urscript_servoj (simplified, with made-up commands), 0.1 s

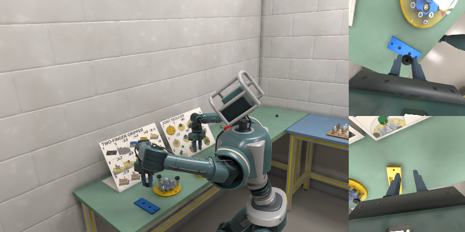R joints 81 69 -74 123 -88 98 80, 369 -282 113, 0 0 -100, -44 -90 0, 34. L joints 119 41 -121 103 109 -75 143, 460 196 123, 1 0 -100, -100 2 -1, 26. Torso joints 316. Base. Camera -203 1196 861, 42 -85 -31, -91 -42 -6
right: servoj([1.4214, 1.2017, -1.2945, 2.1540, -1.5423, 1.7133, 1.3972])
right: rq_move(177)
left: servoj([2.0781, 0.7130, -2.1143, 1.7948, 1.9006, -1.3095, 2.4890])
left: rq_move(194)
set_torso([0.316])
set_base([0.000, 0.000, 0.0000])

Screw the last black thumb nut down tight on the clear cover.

right: servoj([1.3907, 1.4116, -1.2698, 2.1831, -1.5216, 1.6944, 1.2206])
left: servoj([2.0775, 0.7128, -2.1140, 1.7948, 1.9012, -1.3106, 2.4885])
left: rq_move(255)
set_base([0.000, 0.000, 0.0001])
